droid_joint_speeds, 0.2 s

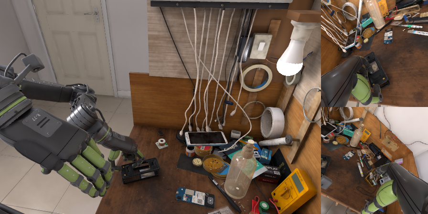R joints 103 20 -76 104 -111 100 -101, 472 -14 1019, 0 0 -100, 100 0 0, 96, tips 15 -12 123, 21 106 124, 4 106 125, -13 107 122, -28 104 102. L joints 47 43 -54 119 29 -94 82, 486 184 794, 5 -15 -99, -92 -40 1, 20, tips 17 -22 107, 17 -69 108, 6 -45 64, -10 -43 57, -22 -42 52. Torso joints 305. Camera 656 -218 1309, -13 83 -54, 99 15 0

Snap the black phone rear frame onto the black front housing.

[0.00, 0.00, 0.00, 0.00, 0.00, 0.00, 0.00, 0.00, 0.000, 0.000, 0.000, 0.000, 0.000, 0.000, 0.000, 0.000, 0.000, 0.000, 0.000, 0.000, 0.000, 0.000, 0.000, -0.10, 0.07, 0.04, -0.02, 0.07, 0.16, -0.03, 0.96, 0.000, 0.000, 0.000, 0.000, 0.000, 0.000, 0.000, 0.000, 0.000, 0.000, 0.000, 0.000, 0.000, 0.000, 0.000, 0.000]
